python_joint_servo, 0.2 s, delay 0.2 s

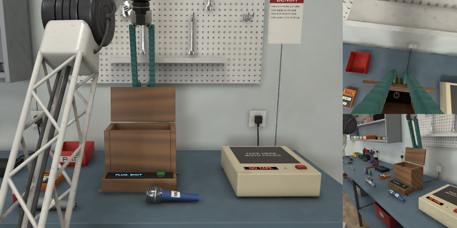R joints -34 25 49 3 92 -11, 816 531 340, 17 17 -97, 70 -71 0, 24. Torso joints 174. Camera -23 -449 471, 70 69 -18, 70 -71 0
arm.servo_j([-0.591, 0.441, 0.857, 0.048, 1.602, -0.183])
arm.gripper.move(0.024)
torso.move(0.174)

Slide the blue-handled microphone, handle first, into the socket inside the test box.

arm.servo_j([-0.591, 0.437, 0.861, 0.047, 1.596, -0.187])
arm.gripper.move(0.046)
